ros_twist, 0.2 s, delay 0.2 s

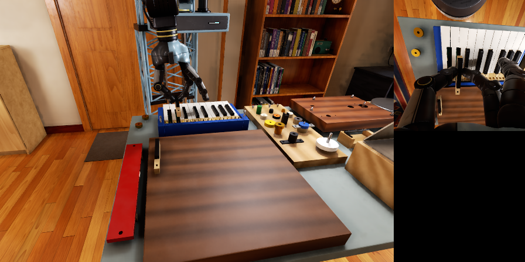R 507 -170 81, 3 9 -100, 26 96 9, 5, tips 0 -15 175, 30 95 176, 0 14 177, -30 95 176. Camera 1136 -387 337, -78 37 -51, 42 91 1

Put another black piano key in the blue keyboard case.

twist: {linear: {x: 0.001, y: 0.000, z: -0.013}, angular: {x: -0.01, y: -0.03, z: -0.01}}
gripper: {position: 0.000}
thumb: {thumb_x: 0.000, thumb_y: 0.000, thumb_z: 0.000}
index: {index_x: 0.000, index_y: 0.000, index_z: 0.000}
middle: {middle_x: 0.000, middle_y: 0.000, middle_z: 0.000}
ring: {ring_x: 0.000, ring_y: 0.000, ring_z: 0.000}
